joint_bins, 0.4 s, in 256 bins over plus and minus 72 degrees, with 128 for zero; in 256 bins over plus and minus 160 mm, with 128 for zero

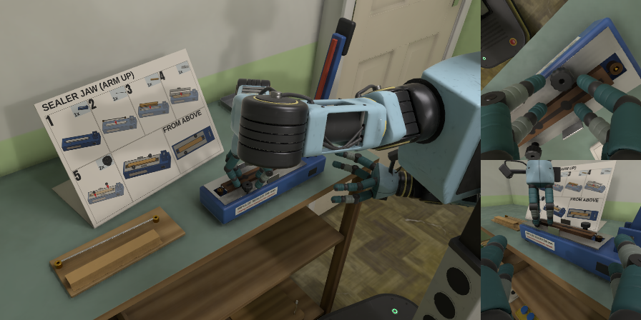R joints -29 11 -65 117 -68 -8 135, 205 196 93, 56 83 -2, 83 -56 1, 112, tips 19 -66 131, 19 66 131, -19 66 131, -19 -66 131. L joints 46 114 -62 137 -87 70 89, 280 397 86, -1 0 -100, 45 89 0, 33, tips 19 25 131, 19 -24 131, -19 -24 131, -19 24 131. Torso joints 654. Base. Camera -430 750 757, 71 -33 -62, -39 -92 4

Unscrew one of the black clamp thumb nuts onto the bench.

128 128 128 128 128 128 128 255 128 128 128 128 128 128 128 128 128 128 128 128 129 131 126 133 127 127 66 74 128 128 128 128 128 128 128 128 128 128 128 128 129 128 128 128
